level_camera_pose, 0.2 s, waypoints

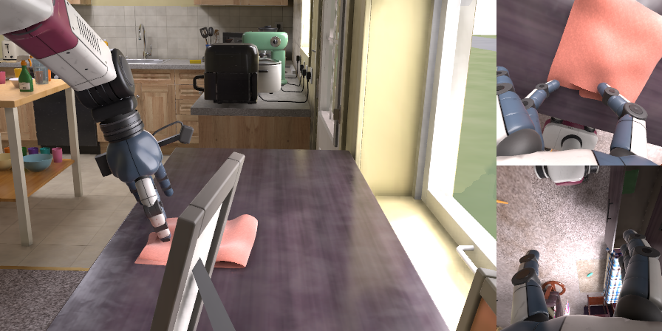R -748 153 184, 0 100 0, 100 0 -4, 126, tips 0 -75 145, 23 74 147, 0 74 147, -23 74 147. L -133 313 760, 31 95 5, 22 -1 -98, 59, tips 0 38 145, 23 -101 131, 0 -39 147, -23 -102 130. Camera 1382, 0 28 96, 100 -1 0
R313538296500600500600500496126t500500500i500500500m500500500r500500500 L467578440531595505522499402059t500500500i500500500m500500500r500500500

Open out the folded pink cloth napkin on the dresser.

L467578440531595505522499402079t500512499i500498499m500493499r500499499
